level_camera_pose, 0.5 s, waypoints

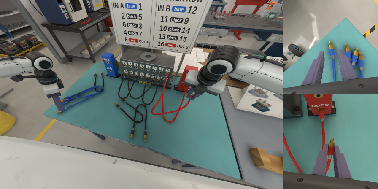R 259 396 299, 14 96 25, 86 0 -51, 15. L -465 460 281, -24 95 -21, -65 1 76, 34. Base. Head 10 52. Camera 1364, 0 79 62, 100 0 0
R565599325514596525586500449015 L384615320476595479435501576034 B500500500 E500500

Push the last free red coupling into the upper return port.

R566593342508596528596500471000 L384615320477595480436501577034
